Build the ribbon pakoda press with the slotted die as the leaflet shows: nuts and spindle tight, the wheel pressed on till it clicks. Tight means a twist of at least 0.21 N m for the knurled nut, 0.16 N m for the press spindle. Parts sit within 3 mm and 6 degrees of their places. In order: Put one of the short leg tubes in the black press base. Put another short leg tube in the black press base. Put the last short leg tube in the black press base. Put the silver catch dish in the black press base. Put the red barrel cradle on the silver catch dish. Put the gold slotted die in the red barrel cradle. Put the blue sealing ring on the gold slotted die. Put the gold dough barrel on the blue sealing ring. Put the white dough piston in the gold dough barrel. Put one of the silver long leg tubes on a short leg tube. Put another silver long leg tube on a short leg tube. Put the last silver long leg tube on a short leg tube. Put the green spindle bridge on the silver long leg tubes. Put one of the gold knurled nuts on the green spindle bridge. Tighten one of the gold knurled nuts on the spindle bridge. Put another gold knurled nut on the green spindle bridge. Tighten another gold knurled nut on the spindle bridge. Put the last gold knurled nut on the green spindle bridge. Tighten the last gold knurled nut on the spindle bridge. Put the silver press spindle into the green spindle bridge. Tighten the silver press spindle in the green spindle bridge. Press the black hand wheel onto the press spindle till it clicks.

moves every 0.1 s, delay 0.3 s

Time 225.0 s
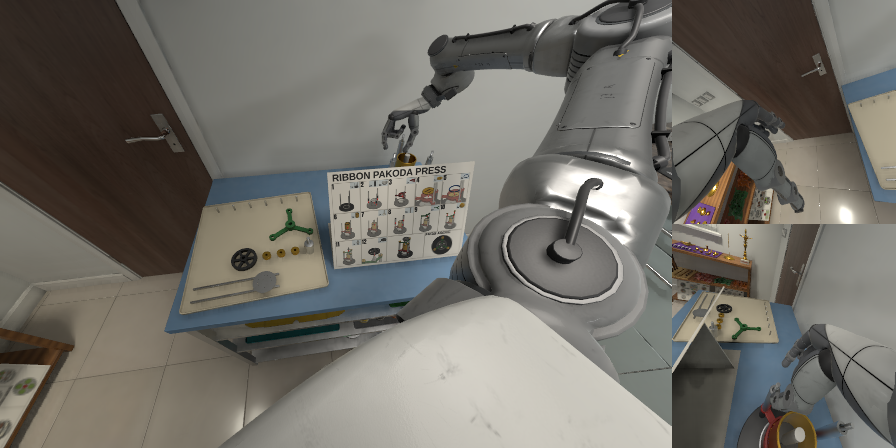C550 R542593414490595471406500534032t513518634i516584635m507547580r489544571e598518344 L356543295500600500558500418104t509510633i525388635m507387635r489387631e347547208 E465550

R448494477504524498500
R451501479504524498500
R454505479504523498500
R455505479504523498500
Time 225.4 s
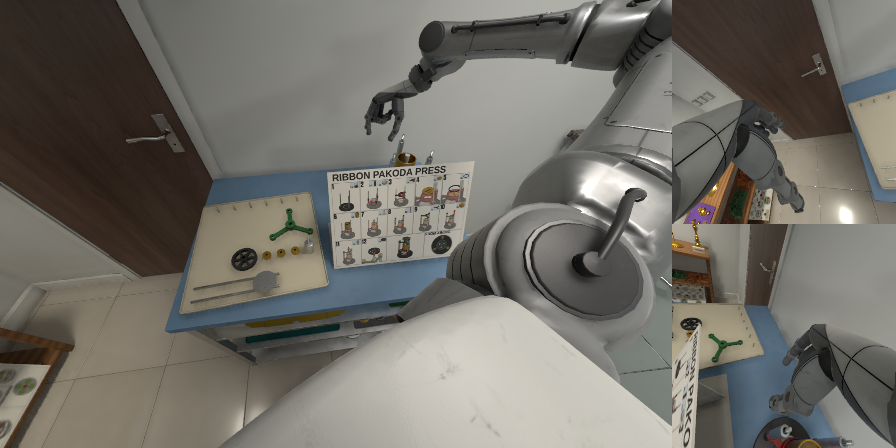C550 R523583407486597481422502563034t513516634i516586635m507547580r489544571e606515336 L356543296500600500558500418104t509510633i525388635m507387635r489387631e347547209 E465550

R455506479503524497500e477495520
R451507478503528496500
R444506477503532495500
R440507476503533495500
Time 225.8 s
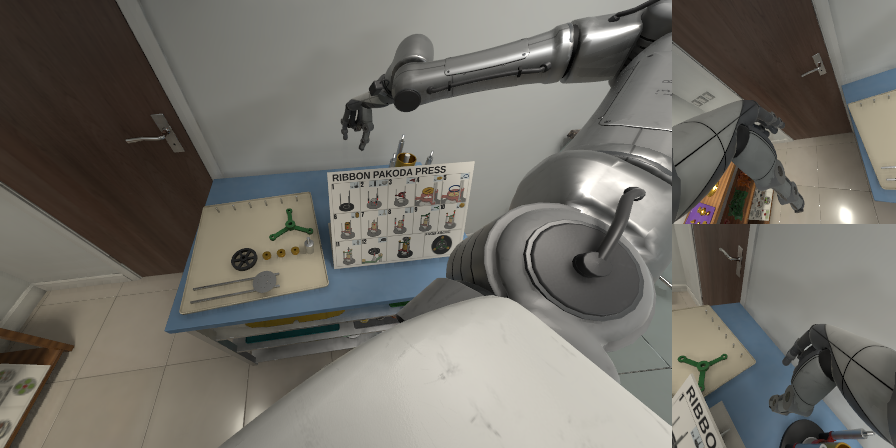C550 R504585399486599490448502586034t513516634i516586635m507547580r489544571e601514340 L356542296500600500558500418104t509510633i525388635m507387635r489387631e347547208 E465550

R438508475502533494500e405486542
R439512475501532494500e395488534
R441518476500529494500e392494523
R450530479499525494500
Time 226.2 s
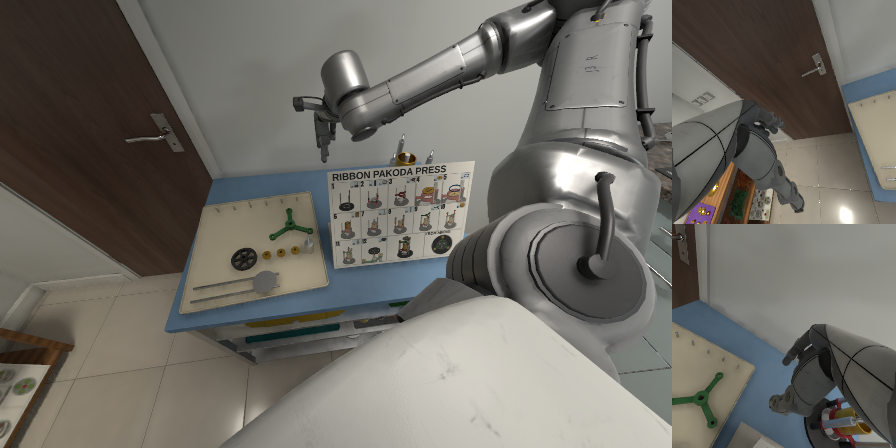C550 R479588389491600499493501600034t513516634i516586635m507547580r489544571e571509357 L356542296500600500558500418104t509510633i525388635m507387635r489387631e347546208 E465550

R460543483499522495500
R476554489499515496500
R491561495500508498500e461538506
R500563498500503500500e477540506
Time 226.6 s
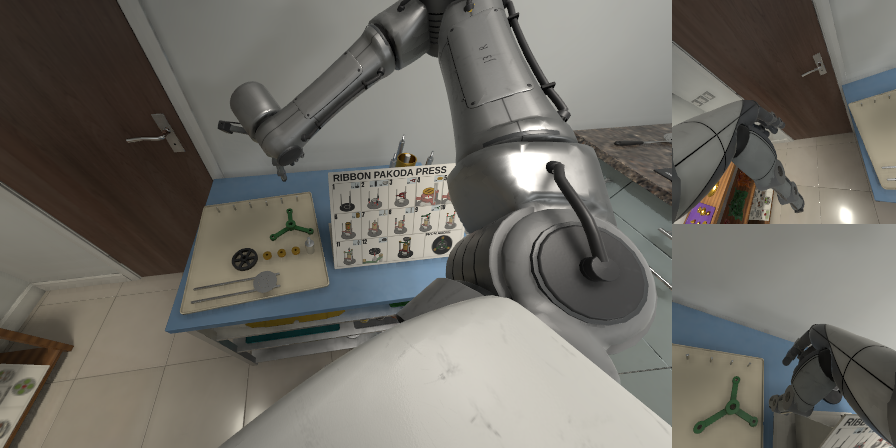C550 R458601381499600500532500595034t513516634i516586635m507547580r489544571e532512364 L357543295500600500558500418104t509510633i525388635m507387635r489387631e348547208 E465550

R502561499e482542505
R502554499e488538504
R502545499e490534502
R502534499e493527501
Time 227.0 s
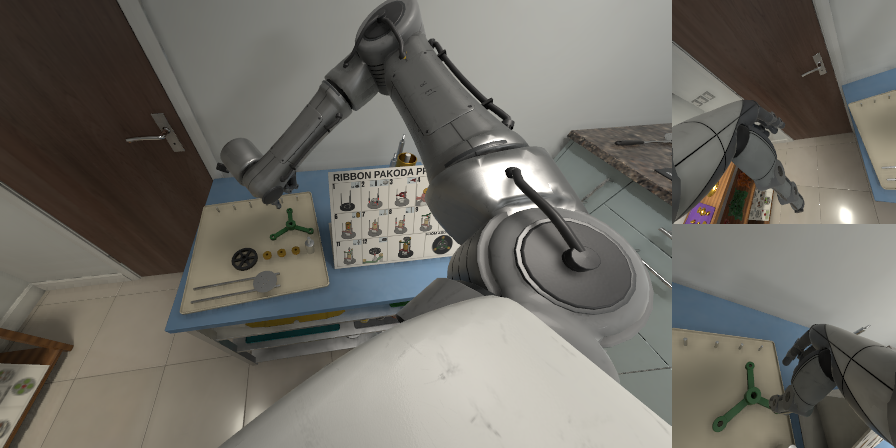C550 R455627379501600500539500592034t513516634i516586635m507547580r489544571e519528366 L357543295500600500558500418104t509510633i525388635m507387635r489387631e348546208 E465550

R503524500e494518500
R502514500e497512500
hold
hold
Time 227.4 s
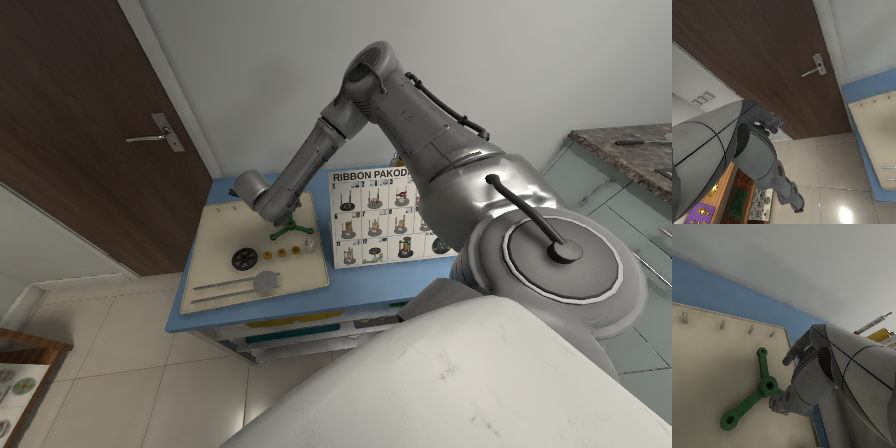C550 R456643379501600500538500592034t513516634i516586635m507547580r489544571e516540367 L357543295500600500558500418104t509510633i525388635m507387635r489387631e348547208 E465550

hold
hold
hold
hold
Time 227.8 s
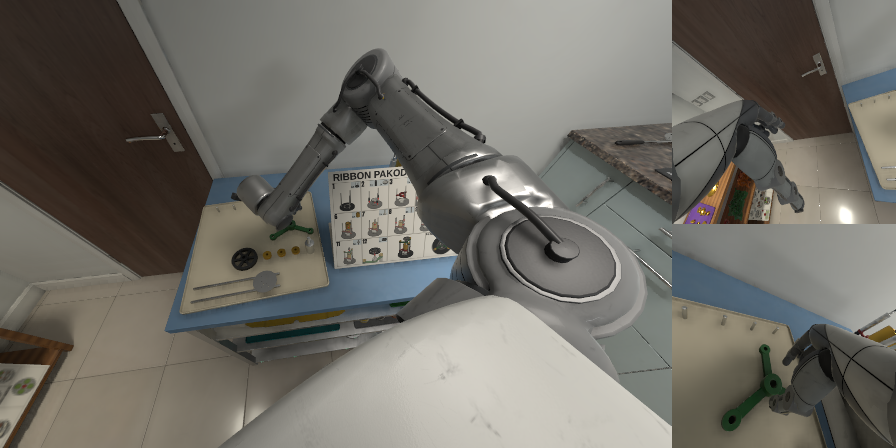C550 R455644379500600500538500592034t513516634i516586635m507547580r489544571e516540367 L357543295500600500558500418104t509510633i525388635m507387635r489387631e348546208 E465550

R503500500
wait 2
R501500500
R501507500
R502514499500501500500
R502517499
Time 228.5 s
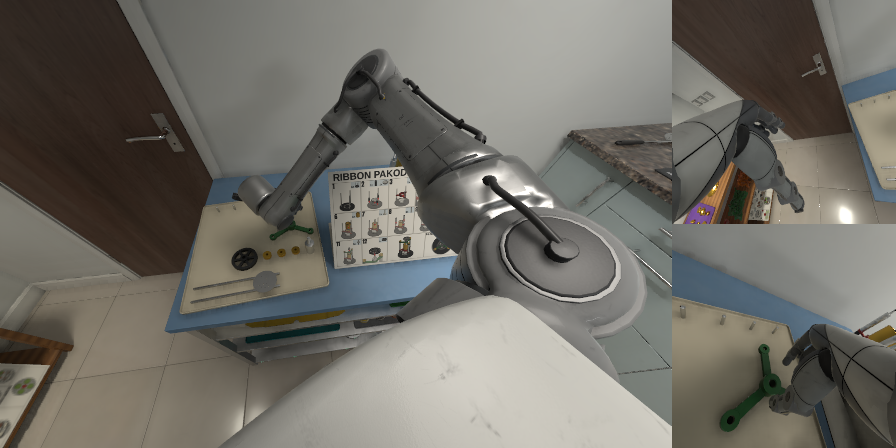C550 R456644379500600500538500592034t513516634i516586635m507547580r489544571e516541367 L357543295500600500558500418104t509510633i525388635m507387635r489387631e348546208 E465550

R501515500
R501509499
hold
hold
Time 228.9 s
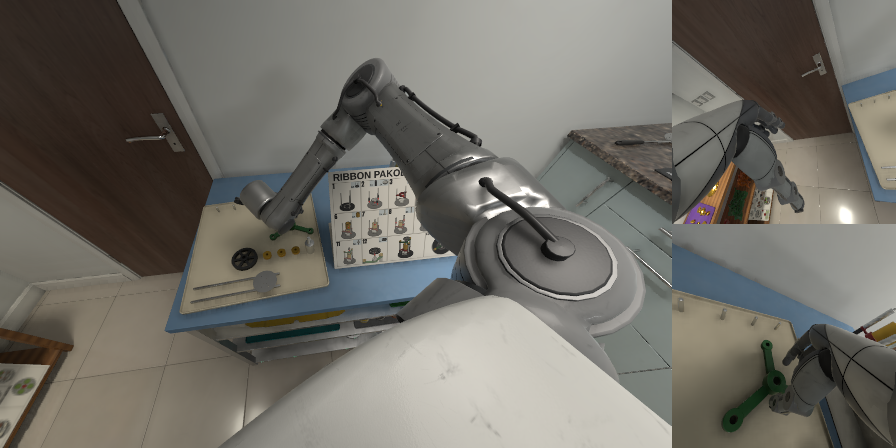C550 R456650379501600500539500592034t513516634i516586635m507547580r489544571e515546367 L357543295500600500558500418104t509510633i525388635m507387635r489387631e348546208 E465550

Rt501503500i500499500
Rt501506500i500496500
hold
Ri500495500
Rt501503500i500496500
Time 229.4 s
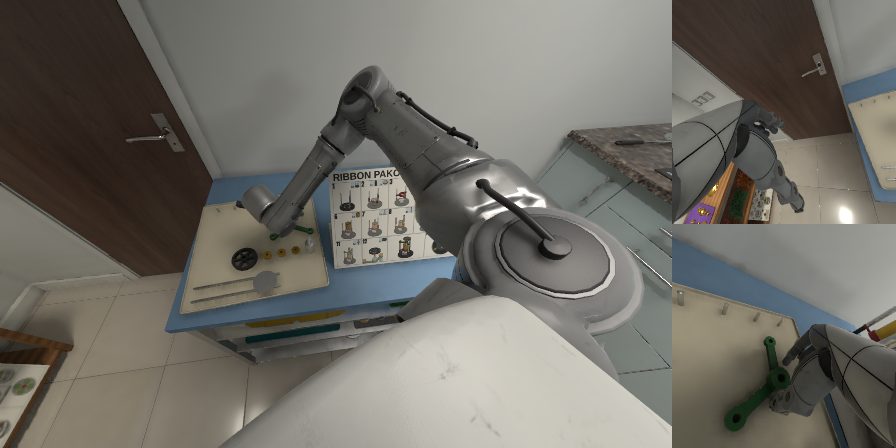C550 R456652379500600500539500592032t513518634i517585635m507547580r489544571e515546367 L357543295500600500558500418104t509510633i525388635m507387635r489387631e348546208 E465550

Ri500496500
Rt501503500i500496500
Rt501504500
Ri500496500
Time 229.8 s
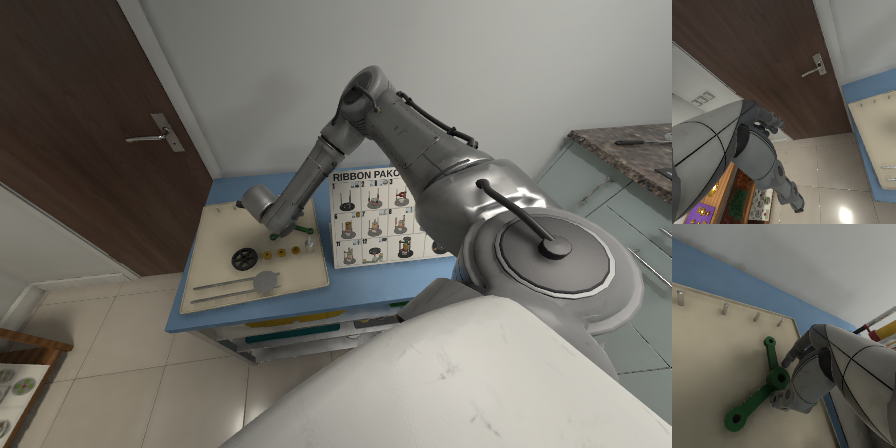C550 R456652379500600500539500592024t514523634i517580635m507547580r489544571e515546367 L357543295500600500558500418104t509510633i525388635m507387635r489387631e348546208 E465550

Rt501504500
Rt501504500i500496500
Rt500499500
Rt500503500i500498500
Rt501509498i501492498m500500498r500500498
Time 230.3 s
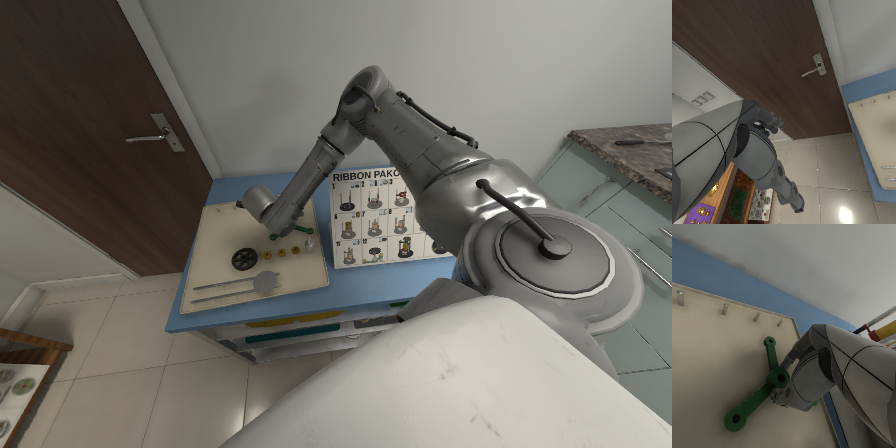C550 R456652379500600500539500592018t515526634i517575635m507547580r489544571e515546367 L357543295500600500558500418104t509510633i525388635m507387635r489387631e348546208 E465550

Rt501517496i501486496m500500496r500500497
Rt502517495i502484496r500500497
Rt502518495i502484496m500500497r500500497
R502498500t501517496m500500497r500500497
R502490500t501516496m500500497r500500497
R501479500t501516496m500500497r500500497e501485500
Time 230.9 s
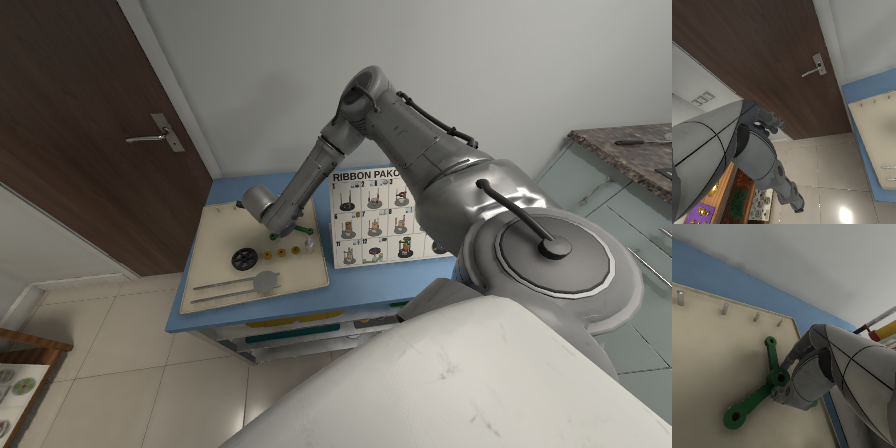C550 R456652379500600500539500592015t515529634i517574635m507547576r489544568e515546367 L357543295500600500558500418104t509510633i525388635m507387635r489387631e348546208 E465550

R500467499t501516496m500500497r500501497e503475500
R501456499t501516496m500500497r500501497e507470500
R501446500t501516496m500500497r500501497e510465499
R501438500t501516496m500500497r500501498e512460497
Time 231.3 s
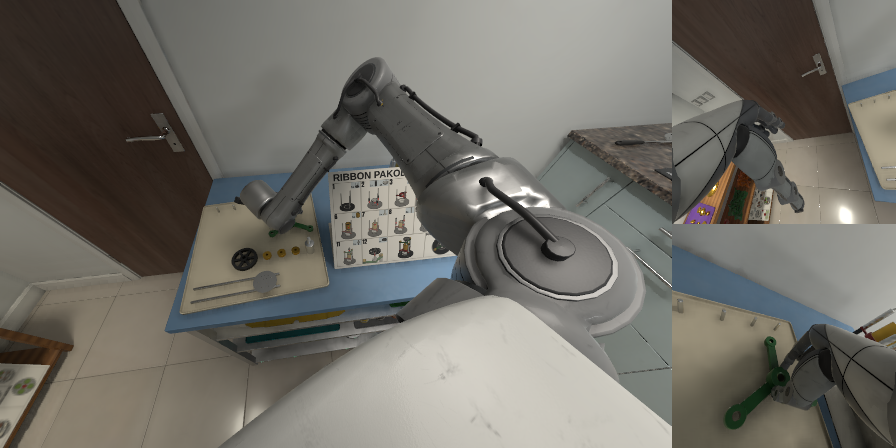C550 R456644379500600500539500592015t515529634i517574635m507547572r489544564e516540367 L357543295500600500558500418104t509510633i525388635m507387635r489387631e348546208 E465550

R505436501t501516496m500501498e514459495
R510437504t501516496m500501498r500502499e520460494
R523445510500501500500t501516496m500502499e532466495
R538455516t501516495m500501499e544474496
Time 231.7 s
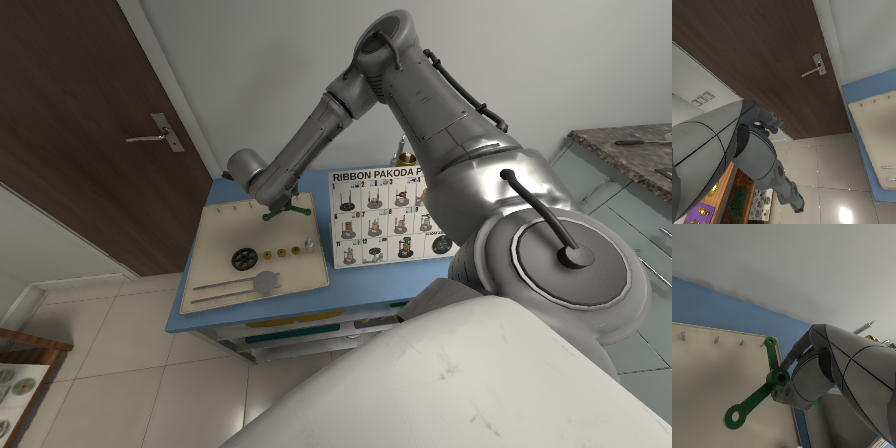C550 R457620380500600500539500592015t515529634i517574635m507547569r489545561e523523366 L357543295500600500558500418104t509510633i525388635m507387635r489387631e348546208 E465550

R551468522t501516495e554483496
R557479524500502499500t501516496e555489494
R559487525t501516496e555496492
R558490525500502500500t501516496e555500490
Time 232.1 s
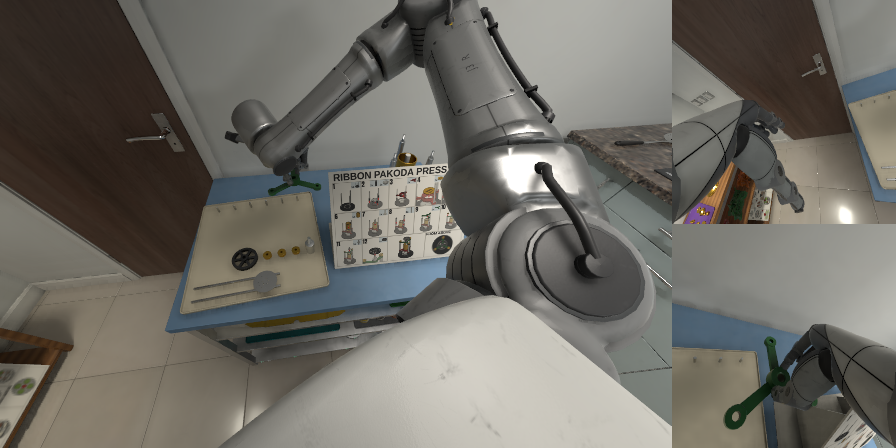C550 R471601386500600500540500592016t515529634i517574635m507549568r489547560e542512364 L357543295500600500558500418104t509510633i525388635m507387635r489387631e348547208 E465550

R559492524t501516496e554502487
R559492524500502500500t501516496e551503484
R559492524t501516496e547504482
R559491524500502500500t501516496e543506481
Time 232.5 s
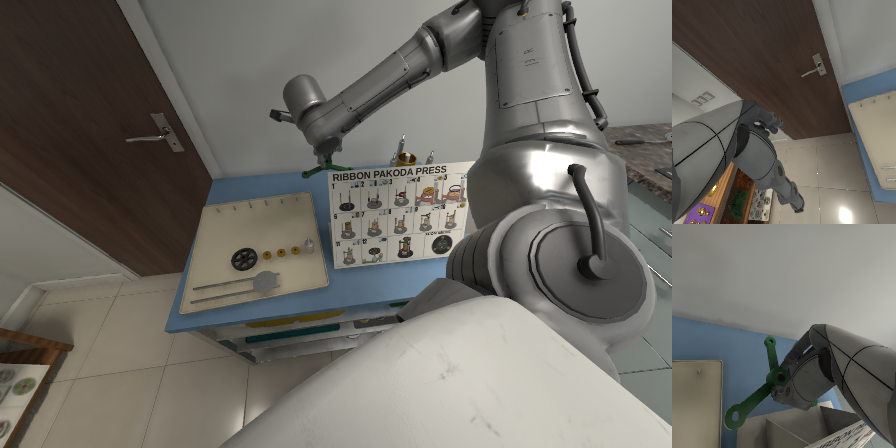C550 R495596397500600500542500591016t515529634i517574635m507549567r489547560e567510359 L356543295500600500558500418104t509510633i525388635m507387635r489387631e347546208 E465550

R559491524t501516496e541505479
R558491524501502500500t501516496e537506479
R558491524t501516496e532506479
R558492524t501516496
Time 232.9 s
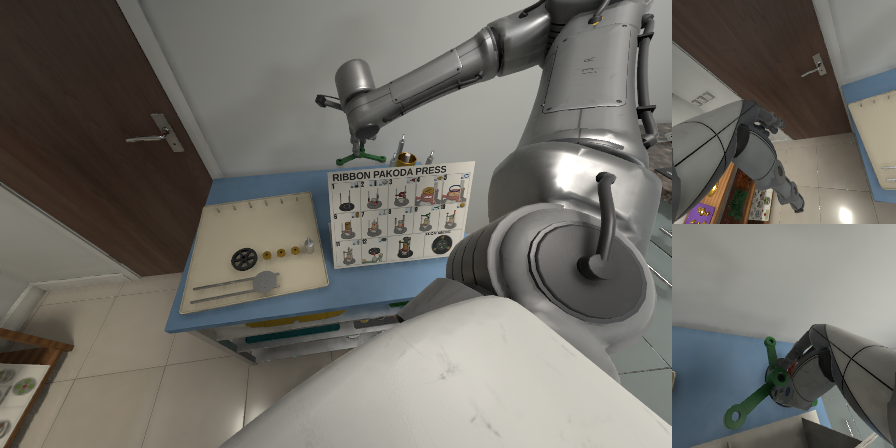C550 R520593408499600499544501590016t515529634i517574635m507549567r489547560e587512350 L356543295500600500558500418104t509510633i525388635m507387635r489387631e347546208 E465550

R556493523501501499500t501516496
R553495521t501516496
R545499518501501500500t501516496
R535503514t501516496
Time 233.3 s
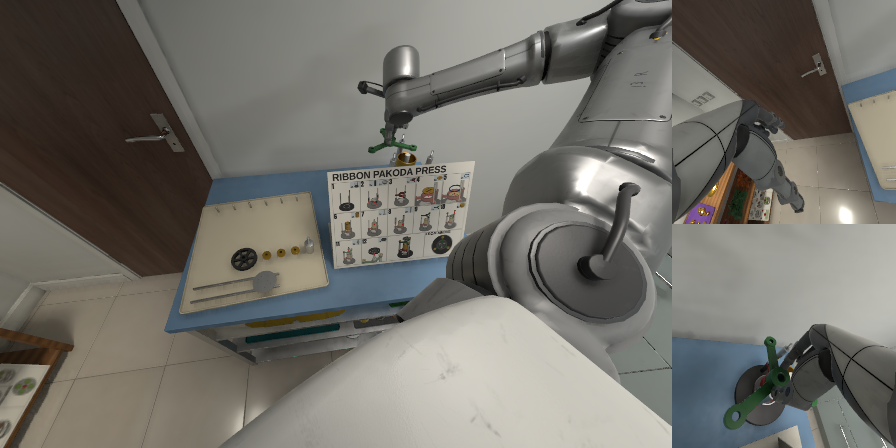C550 R545591419500600500546500589016t515529634i517574635m507549567r489547560e601515340 L356542296500600500558500418104t509510633i525388635m507387635r489387631e347546208 E465550

R519509507t501516496
R506512501t501516496
R499508498t501516496
R499501498t501516496
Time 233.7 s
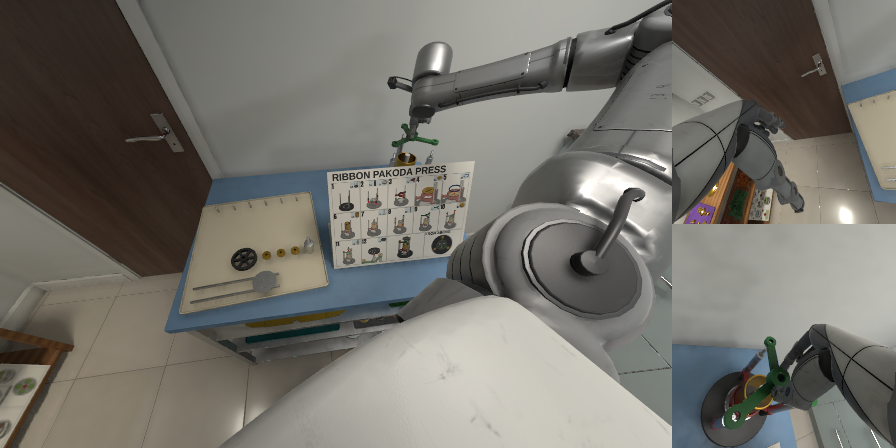C550 R560593426499600500546500589016t515529634i517574635m507549567r489547560e606517336 L356542296500600500558500418104t509510633i525388635m507387635r489387631e347546208 E465550

Rt501516496
Rt501516496
Rt501516496
Rt501516496
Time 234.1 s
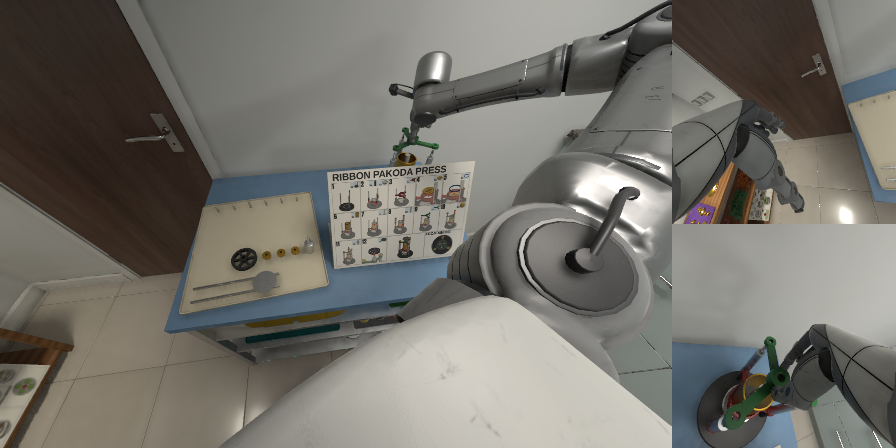C550 R560595425500600500546500589016t515529634i517574635m507549567r489547560e606518337 L356542296500600500558500418104t509510633i525388635m507387635r489387631e347546208 E465550

R498498498t501516496
Rt501516496
Rt501516496
R499498498t501516496
Rt501516496
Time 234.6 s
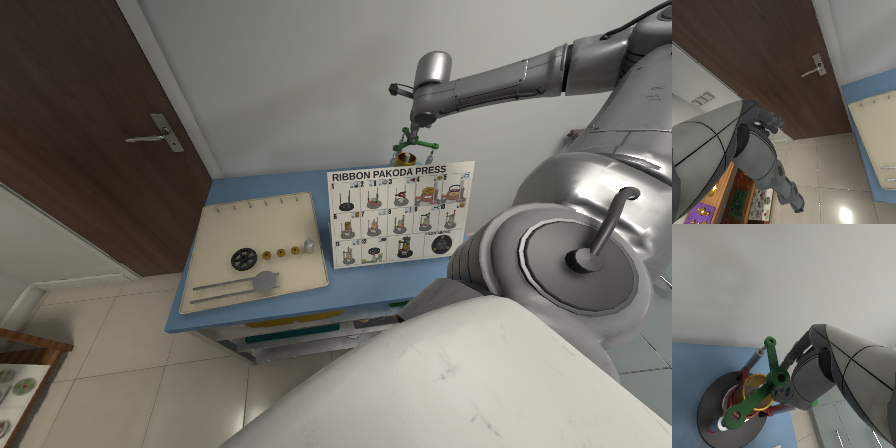C550 R560595425500600500546500589016t515529634i517574635m507549567r489547560e605518337 L356542296500600500558500418104t509510633i525388635m507387635r489387631e347546208 E465550

Rt501516496
Rt501516496
R500501498t501516496
R500503498t501516496
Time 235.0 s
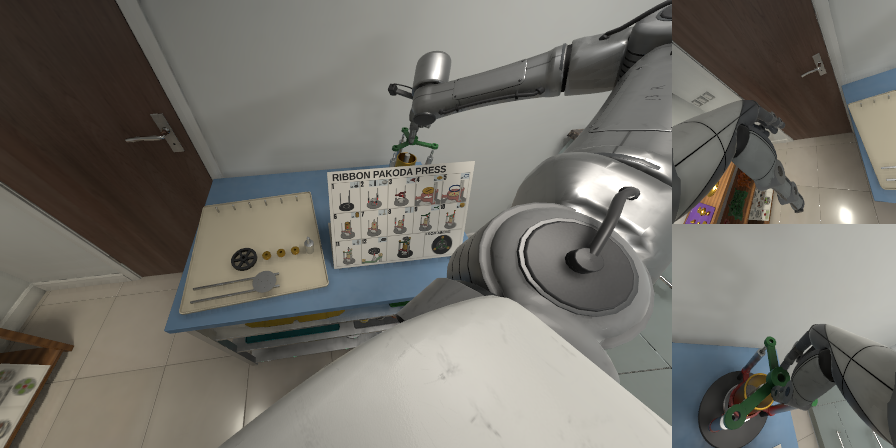C550 R560595425500600500546500589016t515529634i517574635m507549567r489547560e605518337 L356542296500600500558500418104t509510633i525388635m507387635r489387631e347546208 E465550

R500504498501499500500t501516496
R500503498t501516496
R500503498500500500500t501516496
R500503498t501516496
R500503499t501516496
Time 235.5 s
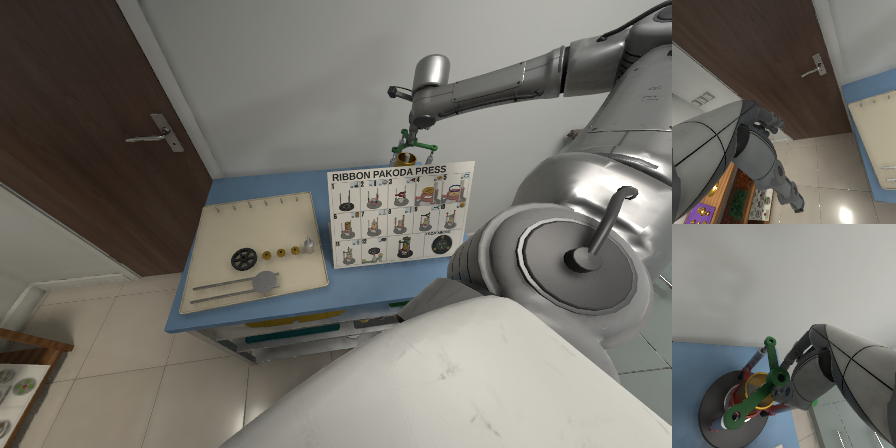C550 R560597425500600501546499589016t515529634i517574635m507549567r489547560e605518337 L356542296500600500558500418104t509510633i525388635m507387635r489387631e347546208 E465550

R500503499t501516495i502483495
R500503498t501516495
R500503498t501516496
Rt501516496
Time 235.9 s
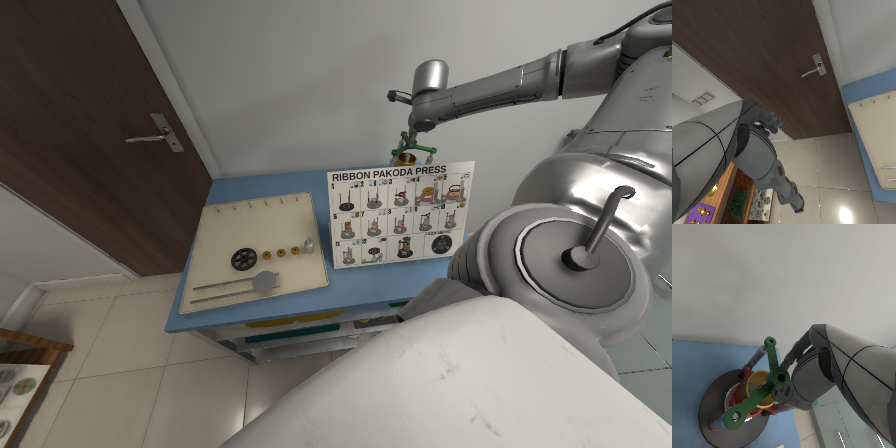C550 R560599425500600501546500589016t515529634i517574635m507549567r489547560e605518338 L356542296500600500558500418104t509510633i525388635m507387635r489387631e347546208 E465550

Rt501516496
Rt501517496
Rt501517496
Rt501517496
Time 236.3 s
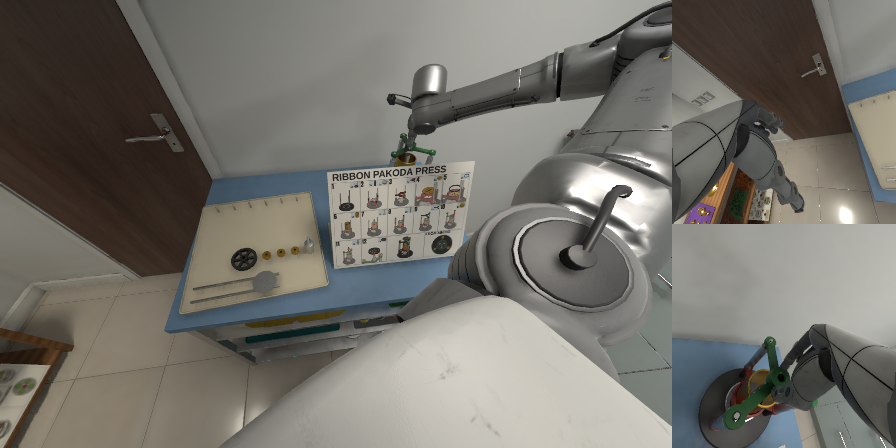C550 R560601425500600501546500589016t515529634i517573635m507549567r489547560e605518338 L356542296500600500558500418104t509510633i525388635m507387635r489387631e347546208 E465550

R499502498t501517496
R499506498501499500500t501517496
R500507499t501517495
R500506499t501516495
Rt501517495
R500500498t501517496
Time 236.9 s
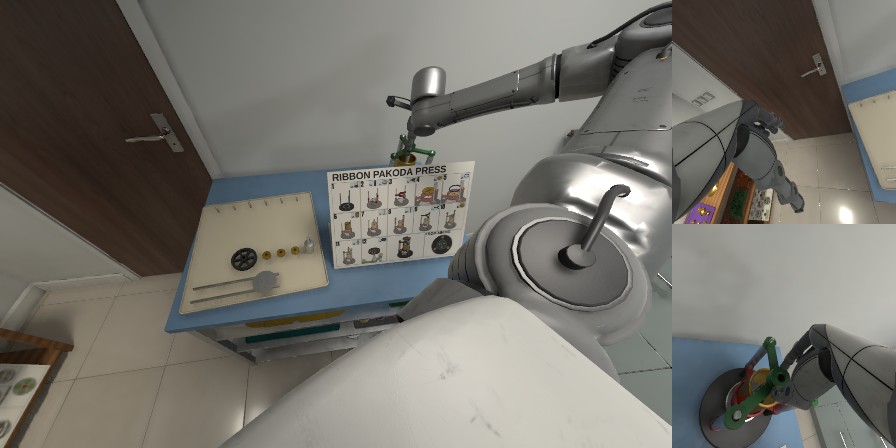C550 R560603425500600501545499589016t515529634i517573635m507549567r489547560e604519339 L356542296500600500558500418104t509510633i525388635m507387635r489387631e347546208 E465550

Rt501516496
Rt501516496
Rt501516496
Rt501516496i501488497
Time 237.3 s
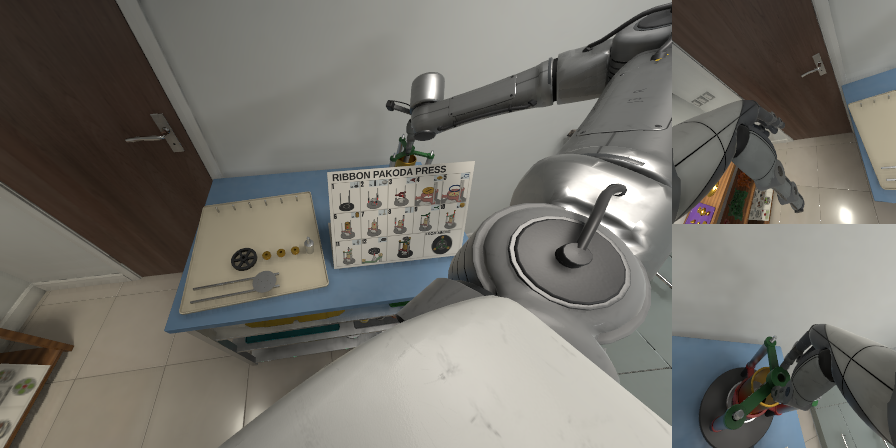C550 R560604425500600501545499589016t515529634i517574635m507549567r489547560e604519339 L356542296500600500558500418104t509510633i525388635m507387635r489387631e347546208 E465550

Rt500513497i501490498m500499502
Rt498498501i501504502m500495516r500499501
Rt495479503i502522503m498515552r500498504
Rt494466500i504531501m499551563r500497507
Rt495469498i506527499m500566548r500497508
Rt497479496i507518497r500499507
Rm502525503
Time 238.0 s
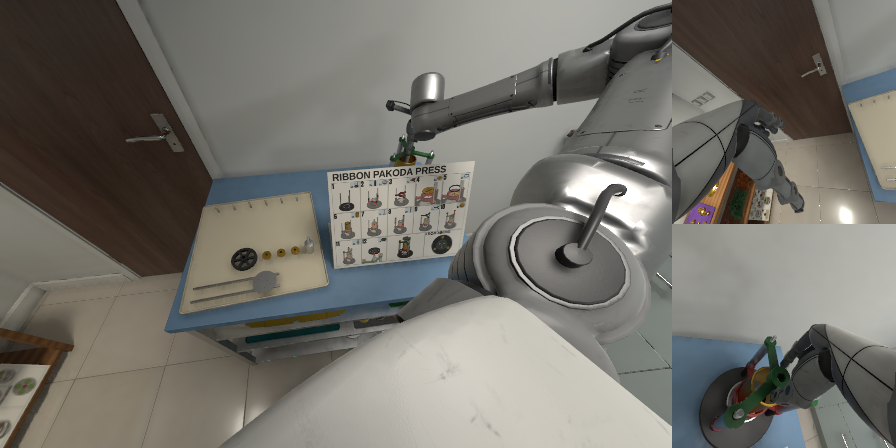C550 R560604425500600501545499589050t512511637i519594638m505559618r489545564e604519339 L356542296500600500558500418104t509510633i525388635m507387635r489387631e347546208 E465550

Rm501509499
R500498499t500499500i501501499m500502499r500500501
R500490498t500501501
R500480498i500502499m500499500
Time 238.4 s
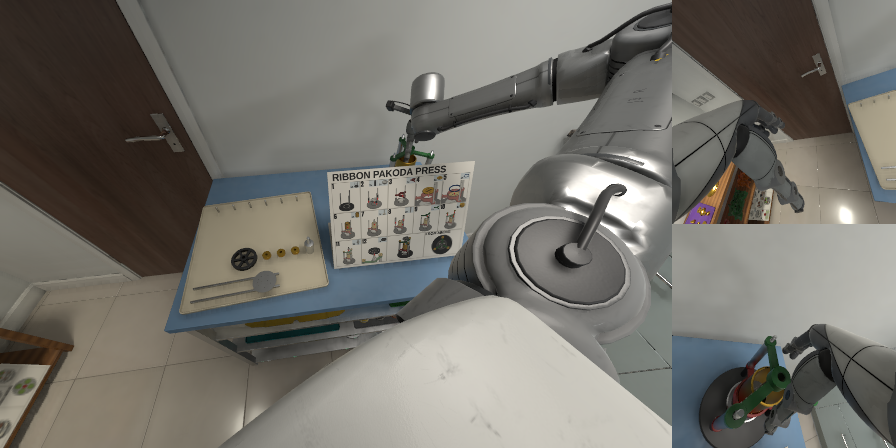C550 R560605425500600501545499589103t509491633i525610636m507611636r489544571e604519339 L356542296500600500558500418104t509510633i525388635m507387635r489387631e347546208 E465550

R500467499t501505500i500501499m500496500
R498456499t501507500i500498498m500493500
R490450492500497500500t501509500i500495498m500490500
R478449485500494500500t502510500i500495498m500489500
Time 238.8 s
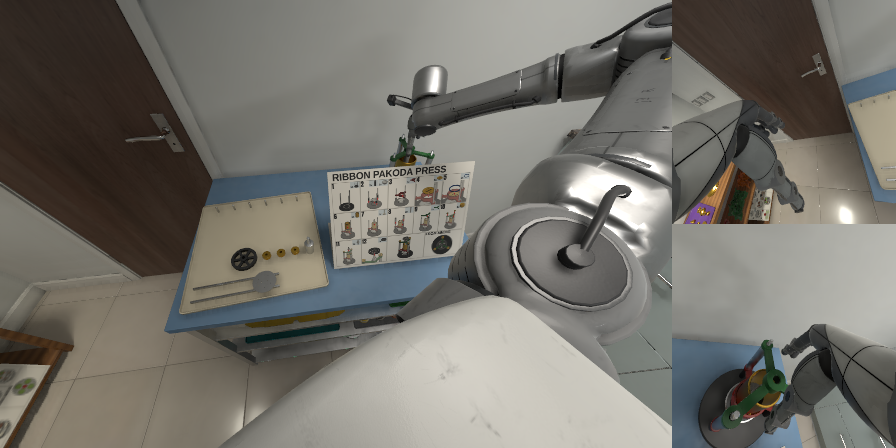C550 R560597425499600502545499589099t509493634i525606637m507610635r489543571e606518337 L356542296500600500558500418104t509510633i525388635m507387635r489387631e347546208 E465550

R463462475499492500500t502510500i500495499m500489500
R450480468499490500500t502511500i500493500m500489500
R444495465500488499500t502511500i500490500m500489500e487492511
R444504464499487500500t502511500i500489500m500489500e484491513
